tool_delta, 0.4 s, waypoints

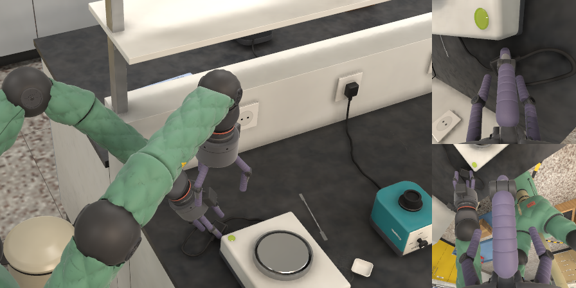R 41 1013 1038, 0 100 0, 46 0 -89, 102. L 50 1302 1205, 50 85 15, -50 43 -75, 53. Camera 1351, 3 65 76, 100 -4 0

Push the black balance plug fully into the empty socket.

R500500500500500500501 L499500521500500499500
